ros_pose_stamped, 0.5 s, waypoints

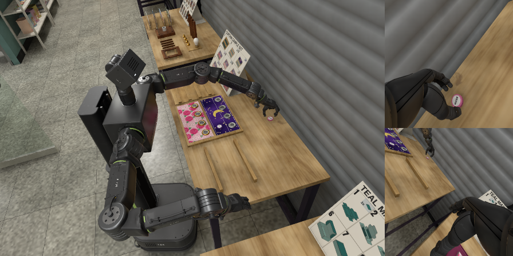R 470 -421 197, 0 0 -100, 82 57 0, 81, tips 13 -10 103, 18 89 104, 3 89 105, -11 90 102, -24 88 86. L 728 249 30, 1 0 -100, -100 -2 -1, 44, tips 12 -11 105, 20 -67 106, 6 -68 105, -8 -34 56, -18 -33 50. Base. Camera 454 -870 1065, -12 71 -70, 99 4 -13
right_pose: {position: {x: 0.4702, y: -0.4214, z: 0.1971}, orientation: {x: -0.466, y: -0.885, z: 0.000, w: 0.000}}
right_gripper: {position: 0.0806}
right_thumb: {thumb_x: 0.0126, thumb_y: -0.0103, thumb_z: 0.1033}
right_index: {index_x: 0.0177, index_y: 0.0890, index_z: 0.1043}
right_middle: {middle_x: 0.0033, middle_y: 0.0895, middle_z: 0.1053}
right_ring: {ring_x: -0.0105, ring_y: 0.0899, ring_z: 0.1022}
right_little: {little_x: -0.0237, little_y: 0.0879, little_z: 0.0858}
left_pose: {position: {x: 0.7276, y: 0.2490, z: 0.0304}, orientation: {x: -0.713, y: 0.701, z: -0.004, w: 0.004}}
left_gripper: {position: 0.0436}
left_thumb: {thumb_x: 0.0125, thumb_y: -0.0112, thumb_z: 0.1045}
left_index: {index_x: 0.0203, index_y: -0.0671, index_z: 0.1056}
left_middle: {middle_x: 0.0056, middle_y: -0.0676, middle_z: 0.1052}
left_ring: {ring_x: -0.0081, ring_y: -0.0340, ring_z: 0.0556}
left_little: {little_x: -0.0180, little_y: -0.0327, little_z: 0.0499}
base: {forward: 0.0000, left: 0.0000, turn_left: 0.000}

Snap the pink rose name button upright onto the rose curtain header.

right_pose: {position: {x: 0.4698, y: -0.4212, z: 0.1973}, orientation: {x: -0.466, y: -0.885, z: -0.001, w: 0.000}}
left_pose: {position: {x: 0.7319, y: 0.2501, z: 0.0162}, orientation: {x: -0.711, y: 0.703, z: -0.008, w: 0.009}}
left_thumb: {thumb_x: 0.0126, thumb_y: -0.0111, thumb_z: 0.1045}
left_middle: {middle_x: 0.0052, middle_y: -0.0672, middle_z: 0.1051}
left_ring: {ring_x: -0.0086, ring_y: -0.0339, ring_z: 0.0555}
left_little: {little_x: -0.0175, little_y: -0.0327, little_z: 0.0499}
base: {forward: -0.0001, left: 0.0000, turn_left: 0.000}
